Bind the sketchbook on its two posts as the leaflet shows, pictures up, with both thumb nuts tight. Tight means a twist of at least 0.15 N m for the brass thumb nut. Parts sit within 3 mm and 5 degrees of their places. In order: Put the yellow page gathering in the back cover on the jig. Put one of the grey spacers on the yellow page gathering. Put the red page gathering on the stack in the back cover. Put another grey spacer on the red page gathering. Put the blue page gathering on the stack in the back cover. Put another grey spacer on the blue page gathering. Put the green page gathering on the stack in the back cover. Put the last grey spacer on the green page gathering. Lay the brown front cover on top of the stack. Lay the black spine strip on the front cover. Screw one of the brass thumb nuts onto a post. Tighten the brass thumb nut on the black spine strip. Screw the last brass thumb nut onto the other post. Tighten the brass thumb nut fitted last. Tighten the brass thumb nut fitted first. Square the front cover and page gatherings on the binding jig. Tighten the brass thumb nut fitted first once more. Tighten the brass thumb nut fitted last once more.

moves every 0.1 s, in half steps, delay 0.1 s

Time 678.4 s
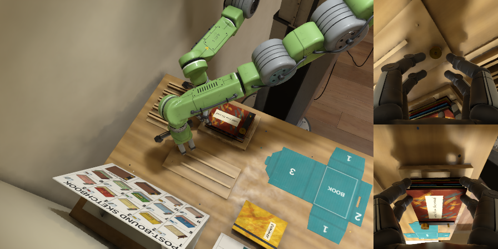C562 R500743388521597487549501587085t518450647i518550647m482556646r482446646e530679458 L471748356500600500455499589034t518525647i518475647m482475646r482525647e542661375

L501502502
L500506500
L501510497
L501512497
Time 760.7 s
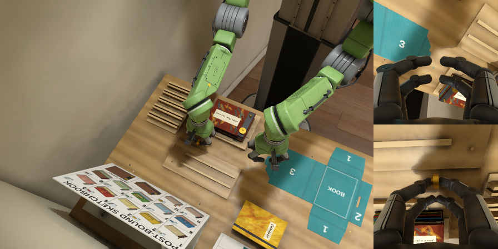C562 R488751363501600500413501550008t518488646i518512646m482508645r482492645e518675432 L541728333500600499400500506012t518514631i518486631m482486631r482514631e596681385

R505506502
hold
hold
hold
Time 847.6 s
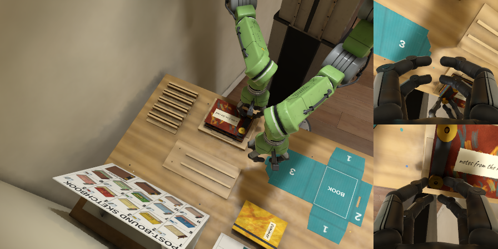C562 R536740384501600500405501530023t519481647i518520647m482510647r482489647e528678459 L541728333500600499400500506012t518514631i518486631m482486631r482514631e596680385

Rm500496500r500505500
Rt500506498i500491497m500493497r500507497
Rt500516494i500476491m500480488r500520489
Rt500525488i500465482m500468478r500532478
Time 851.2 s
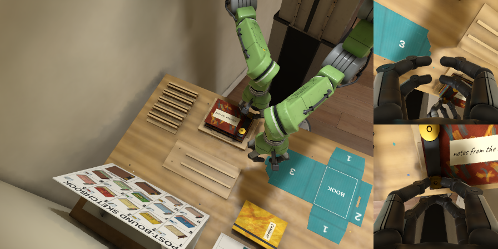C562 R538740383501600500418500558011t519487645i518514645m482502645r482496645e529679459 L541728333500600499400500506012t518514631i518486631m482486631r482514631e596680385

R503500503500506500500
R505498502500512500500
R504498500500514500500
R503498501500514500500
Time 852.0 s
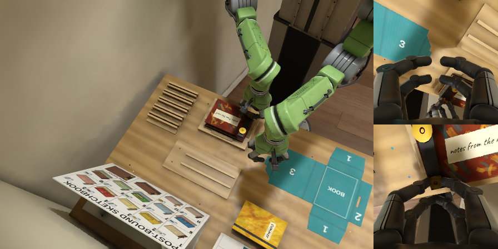C562 R538740383501600500425500566011t519487645i518514645m482502645r482496645e529679458 L541728333500600499400500506012t518514631i518486631m482486631r482514631e596680385

R503498501498512501500
R503498501500514500500
R503498501500512500500
R501500502500508500500i500466480
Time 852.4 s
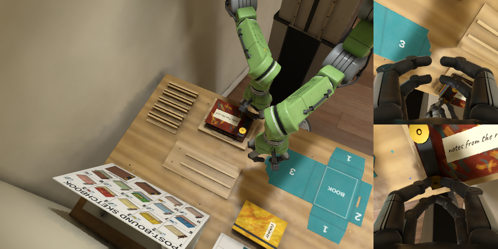C562 R539740383500600500430500571010t519487645i518513645m482503645r482496645e529679458 L541728333500600499400500506012t518514631i518486631m482486631r482514631e596680385

R501500502
hold
hold
R502500499500512500500
R504500498500524500500
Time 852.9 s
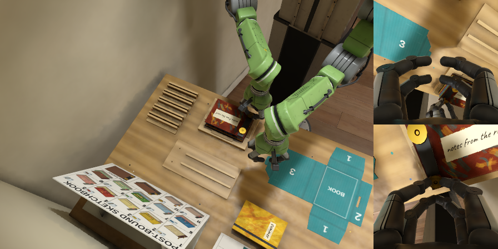C562 R539740383500600500431500573010t519487645i518513645m482503645r482496645e529679458 L541728333500600499400500506012t518514631i518486631m482486631r482514631e596680385

R504500498500528500500
R502502499500526500500
R502502499500518500500
hold
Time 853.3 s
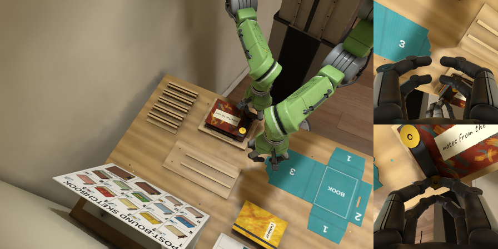C562 R539740382500600500445500583010t518487645i518513645m482503645r482496645e529679457 L541728333500600499400500506012t518514631i518486631m482486631r482514631e596680385

hold
hold
R501502502500510500500
R503502501500522500500
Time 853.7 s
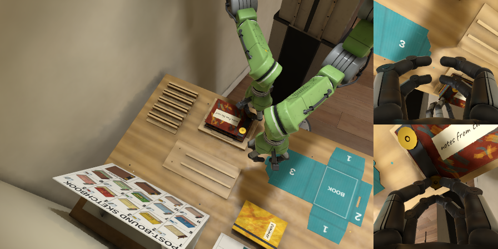C562 R539740382500600500448500585010t518487645i518513645m482503645r482496645e529680457 L541728333500600499400500506012t518514631i518486631m482486631r482514631e596680385

R502502499500528500500
R502502499500526500500
R503502501500516500500
hold
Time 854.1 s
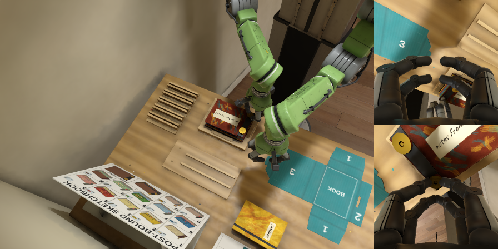C562 R540740381500600499463500593010t518487645i518513645m482503645r482496645e529680457 L541728333500600499400500506012t518514631i518486631m482486631r482514631e596680385

hold
hold
R500502500500512500500
R501502497500524500500
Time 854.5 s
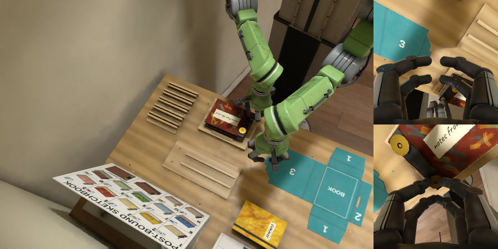C562 R540740381500600499465501594010t519487645i518513645m482503645r482496645e529680457 L541728333500600499400500506012t518514631i518486631m482486631r482514631e596680385

R501502497500528500500
R501500497499526498500
R502502499499516498500
hold
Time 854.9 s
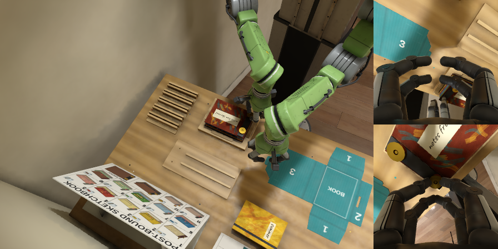C562 R540740380500600499482501598010t519487645i518513645m482502644r482495646e529681456 L541728333500600499400500506012t518514631i518486631m482486631r482514631e596680385

R501502502m500471480
Rm500473482
hold
Rm500473483
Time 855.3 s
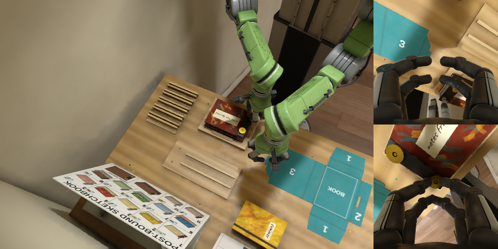C562 R540740380500600499485501599010t519487645i518513645m482498641r482493646e529681456 L541728333500600499400500506012t518514631i518486631m482486631r482514631e596680385

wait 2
R502502499500512500500r500536475
R501500497500524500500
R500500496500528500500
R500502496500526500500
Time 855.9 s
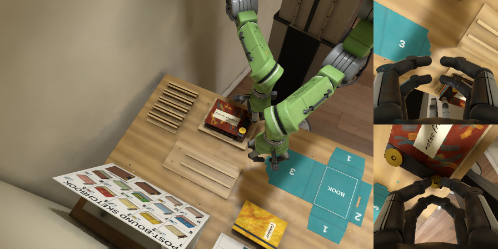C562 R540740380500600499495501600010t519487645i518513645m482498641r482493646e529681455 L541728333500600499400500506012t518514631i518486631m482486631r482514631e596680385

R499502498500516500500
R501502502
hold
hold
R501502502
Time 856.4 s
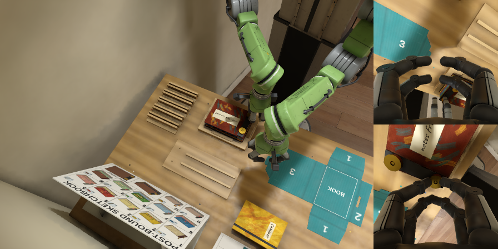C562 R540740379499600499504501600010t519487645i518513645m482498641r482493646e529681455 L541728333500600499400500506012t518514631i518486631m482486631r482514631e596680385

R500502500499510498500
R501502497499524498500
R500502496500536500500
R500502496502540499500
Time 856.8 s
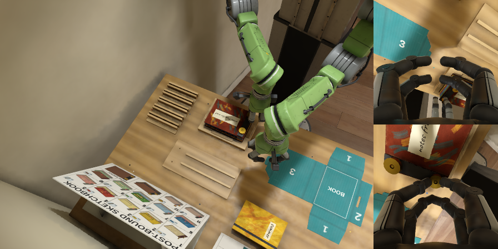C562 R540740378499600499515501599010t519487645i518513645m482498641r482493646e529681455 L541727333500600499400500506012t518514631i518486631m482486631r482514631e596680385

R499502498502532499500t500498501i500500501m500506504r500503499
Rt500508497i500485494m500493498r500518492
Rt500519491i500472485m500481489r500531481
Rt500525487i500465479m500470479r500537474
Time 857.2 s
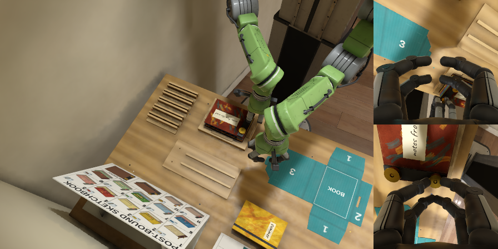C562 R540740378499600500532500595012t519486645i518514645m482502644r482493647e529682453 L541728333500600499400500506012t518514631i518486631m482486631r482514631e596680385

Rr500535475
R501502502
R500502500499508498500
R499502498499524498500
R498502496498536501500
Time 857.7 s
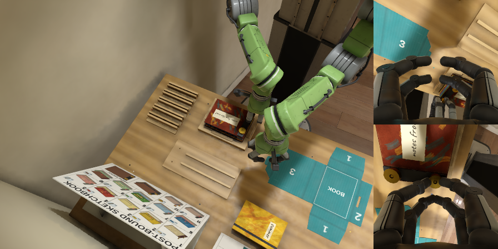C562 R540740377500600500536500593010t519487645i518513645m482501643r482494646e529682453 L541728333500600499400500506012t518514631i518486631m482486631r482514631e596680385

R498502496500540500500
R499502498500532500500
Rm500472480
Rm500474482
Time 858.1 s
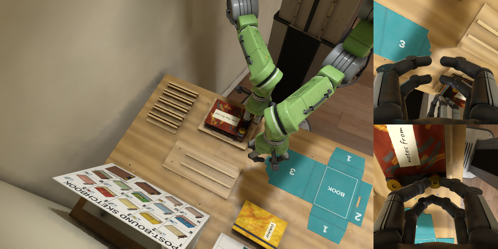C562 R540740376499600500557501582010t518486645i518512645m482498641r482493646e529682452 L541728333500600499400500506012t518514631i518486631m482486631r482514631e596680385

Rm500474483
hold
hold
hold
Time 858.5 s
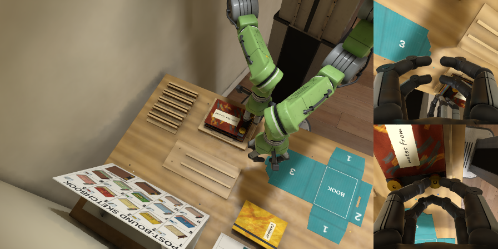C562 R540740376499600500557501582010t519487645i518513645m482499641r482493646e529682452 L541728333500600499400500506012t518514631i518486631m482486631r482514631e596680385

hold
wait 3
R497500499500516500500
R495500498500532500500
R495500498500540500500
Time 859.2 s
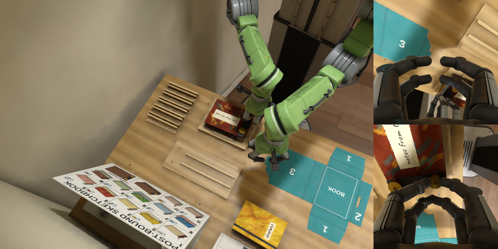C562 R539740376499600500563501578010t519487645i518513645m482499641r482494646e529682452 L541728333500600499400500506012t518514631i518486631m482486631r482514631e596680385

R497500497499536498500
R497500499499524498500
hold
hold
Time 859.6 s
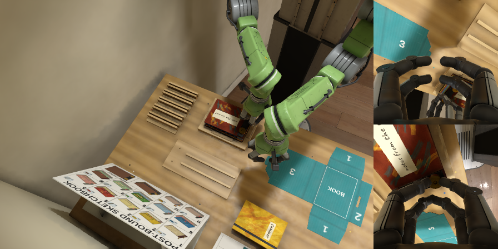C562 R539740375500600500578500563010t519487645i518513645m482499641r482494646e529683451 L541728333500600499400500506012t518514631i518486631m482486631r482514631e596680385

hold
R498502501498516501500
R497502499498530501500
R496502500500538500500
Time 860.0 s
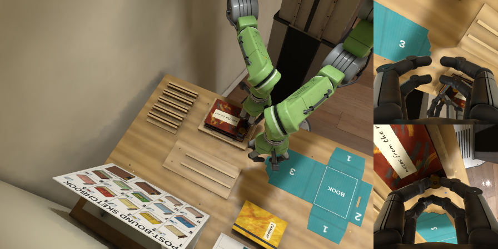C562 R538740375499600499582501557010t519487645i518513645m482499641r482494646e529683451 L541728333500600499400500506012t518514631i518486631m482486631r482514631e596680385

R496502500500538500500
R496502502500526500500
hold
hold
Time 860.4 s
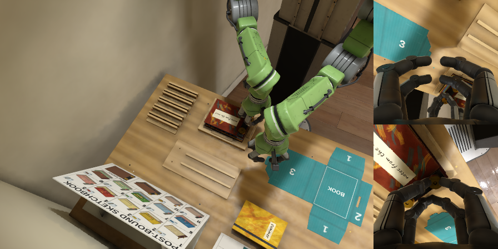C562 R537740374499600500592501539010t519487645i518513645m482499641r482494646e529683451 L541728333500600499400500506012t518514631i518486631m482486631r482514631e596680385

R501500502
Rt500518491i500474486m500481488r500528483
Rt500506498i500491497m500497498r500508496
Rt500498501i500502501m500508503r500495501
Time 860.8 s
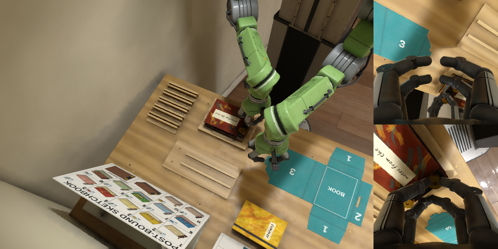C562 R537740374499600500592501539010t519486645i518513645m482499641r482493646e529683451 L541728333500600499400500506012t518514631i518486631m482486631r482514631e596680385

Rt500495501i500505501m500513504r500491501
Rt500494500i500506501m500514503r500489500
Rt500489500i500511501m500517503r500486500
Ri500510501m500514502r500489500
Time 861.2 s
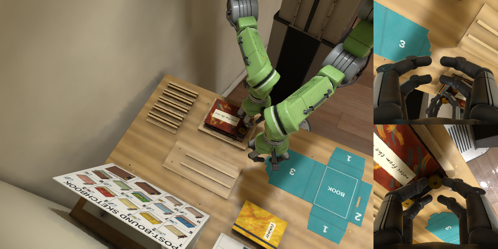C562 R537740374499600500592501539022t519480646i518518646m482512645r482484647e529683451 L541728333500600499400500506012t518514631i518486631m482486631r482514631e596680385

Rm500510501
Rt500499500i500502500
R502498504t500502500m500503500r500497500
R502496504500496500500i500499500
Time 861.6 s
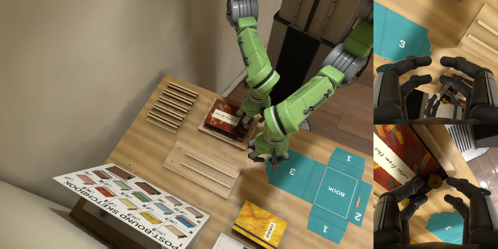C562 R537740374499600500592501539038t519473646i518526647m482524646r482476646e529683451 L541728333500600499400500506012t518514631i518486631m482486631r482514631e596680385

R504496505500482500500
R506498504500462500500
R509500505500438500500
R509500507500420500500
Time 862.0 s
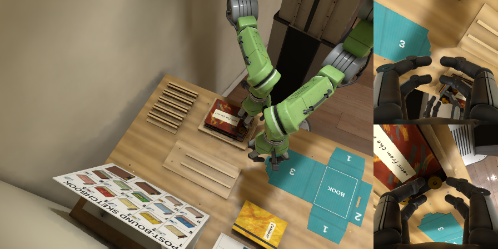C562 R538740375499600500583501555036t519474646i518526647m482525646r482474646e529683451 L541727333500600499400500506012t518514631i518486631m482486631r482514631e596680385

R511500511500410500500
R510500513500406500500
R511500515500406500500
R508498514501408497500
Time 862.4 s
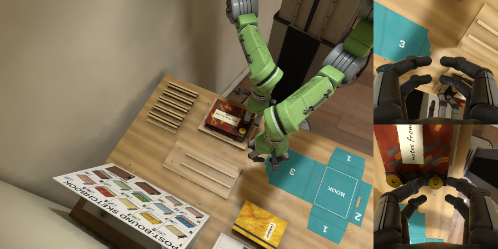C562 R540740377499600499535501594035t519475646i518526647m482525646r482474646e529682453 L541728333500600499400500506012t518514631i518486631m482486631r482514631e596680385

R504500514502408499500
R499500513500408500500
R498500516500408500500
R496500517500408500500
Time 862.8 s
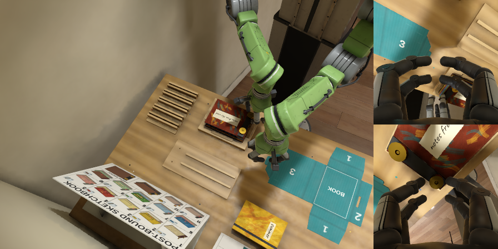C562 R540740380500600499471500596035t519475646i518526647m482525646r482474646e529681455 L541728333500600499400500506012t518514631i518486631m482486631r482514631e596680385

R494500516500408500500e498484516
R491500515500408500500
R488498514500408500500
R489498511502408499500
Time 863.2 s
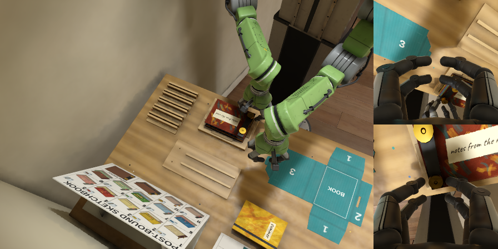C562 R538740383500600500419500558035t519475646i518526647m482525646r482474646e528678458 L541728333500600499400500506012t518514631i518486631m482486631r482514631e596680385

R488500507500406500500
R487500505500408500500
R487502505500408500500
R487500501500410500500
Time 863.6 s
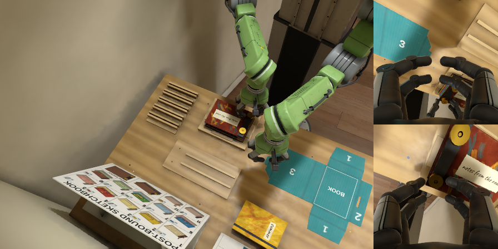C562 R535740385500600500400500497035t519475646i518526647m482525646r482474646e528676460 L541728333500600499400500506012t518514631i518486631m482486631r482514631e596680385

R491500499500426500500
R493498499500446500500
R497498499500470500500
hold
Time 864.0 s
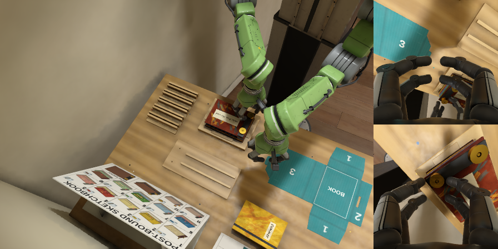C562 R532740384500600501413501451036t519475646i518526647m482525646r482474646e529675460 L541728333500600499400500506012t518514631i518486631m482486631r482514631e596680385

hold
hold
hold
hold
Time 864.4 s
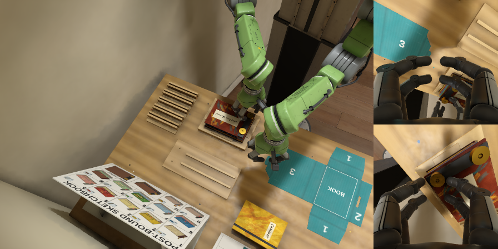C562 R532740384500600501414501450036t519475646i518527647m482525646r482474646e529675460 L541727333500600499400500506012t518514631i518486631m482486631r482514631e596680385

R502500499
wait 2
R502498499500502500500
R504498498500512500500
R506498498500528500500
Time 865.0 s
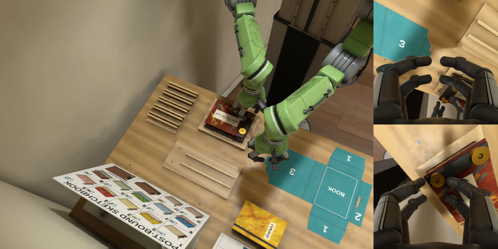C562 R532740384500600501413501451036t519475646i518526647m482525646r482474646e529675460 L541728333500600499400500506012t518514631i518486631m482486631r482514631e596680385

R508498499500546500500
R509498501500560500500
R510498502500568500500
R511500500498568501500
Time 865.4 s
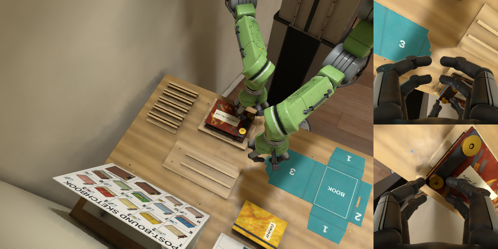C562 R534740383501600501401501483035t519475646i518526647m482525646r482474646e529676459 L541728333500600499400500506012t518514631i518486631m482486631r482514631e596680385

R509502501498556501500
R507504501500540500500
R505500502500522500500
hold
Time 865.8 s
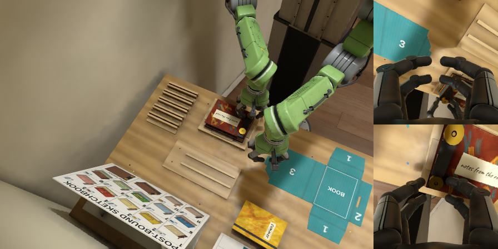C562 R536740383501600500402501519035t519475646i518526647m482525646r482474646e529677459 L541728333500600499400500506012t518514631i518486631m482486631r482514631e596680385

hold
hold
Rt500504500i500495500m500496500r500504500
hold
Rt500504500i500495500m500496500r500504500
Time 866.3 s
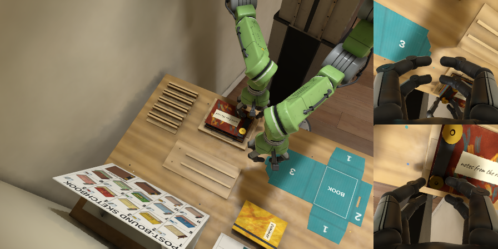C562 R536740383501600500402500520031t519477646i518524647m482523646r482476646e528677459 L541728333500600499400500506012t518514631i518486631m482486631r482514631e596680385

Rt500504500i500495500m500496500r500504500
Rt500504500i500495500m500496500r500504500
Rt500504500i500499499m500496500r500504500
Rt500504500i500500499m500496500r500504500
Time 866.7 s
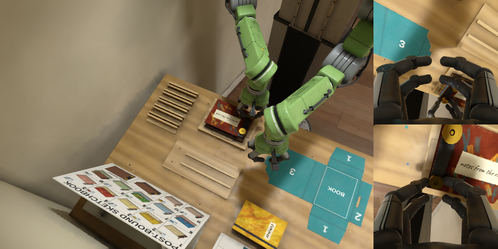C562 R536740383500600500402500520022t519482646i518520647m482519646r482481646e528677459 L541728333500600499400500506012t518514631i518486631m482486631r482514631e596680385

R502500504t500499500m500496500r500504500
Rm500496500r500504500
Rm500496500r500504500
Rm500496500r500504500
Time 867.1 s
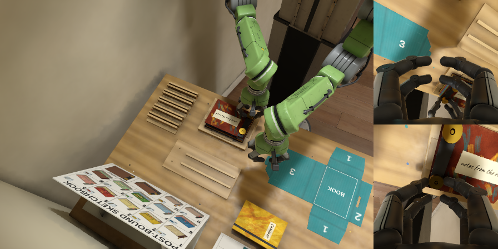C562 R536740384501600500402500520023t519481646i518521646m482514646r482485646e528677459 L541728333500600499400500506012t518514631i518486631m482486631r482514631e596680385

Ri500501500m500496500r500505500
Rm500496500r500505500
Rm500496500r500505500
R503498501500504500500m500496500r500505500
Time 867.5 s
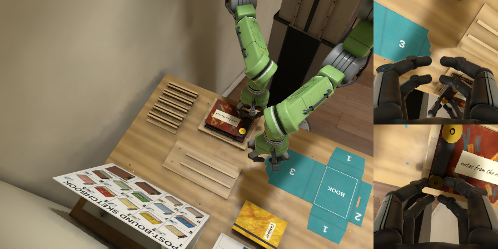C562 R536740384501600500402500520024t519481646i518521646m482510646r482491647e528677459 L541728333500600499400500506012t518514631i518486631m482486631r482514631e596680385

R504498500500512500500m500496500r500505500
R504498500500518500500t500503499i500494499m500495498r500505498
R504498500500520500500t500512496i500482494m500483492r500517491
R503498501500514500500t500504501i500501500m500497500r500502500
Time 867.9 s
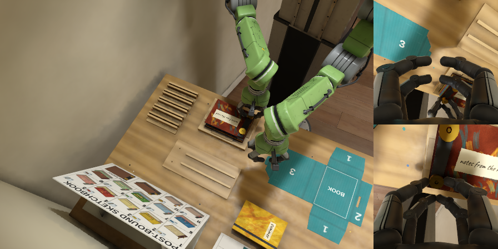C562 R536740384501600500404500529021t519483646i518520646m482507646r482494646e528677459 L541728333500600499400500506012t518514631i518486631m482486631r482514631e596680385

R503498501500508500500t500502499i500494498m500493497r500507497
Rt500510495i500481493m500482490r500519490
Rt500519491i500469486m500471482r500530481
Rt500520491i500469485m500470481r500531480
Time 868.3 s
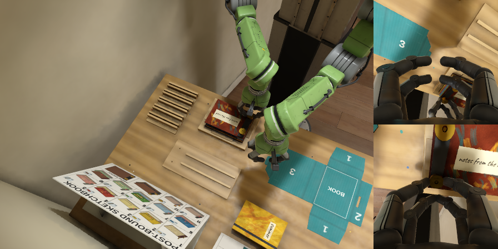C562 R537740384501600501406500534018t519485645i518518646m482505646r482495646e528677459 L541728333500600499400500506012t518514631i518486631m482486631r482514631e596680385

Ri500469485m500470481r500531480
R503500501498506501500t500520490
R504500500498516501500
R504498500500524500500
R504498500500528500500
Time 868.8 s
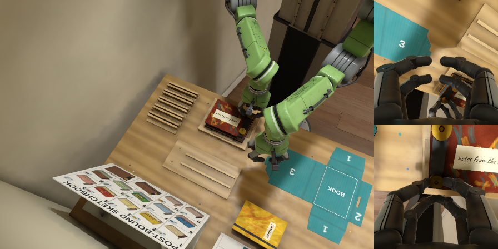C562 R537740383500600500409501541017t518485645i518518646m482505646r482496646e528678459 L541728333500600499400500506012t518514631i518486631m482486631r482514631e596680385

R504498500500522500500
R503498501500512500500
hold
hold
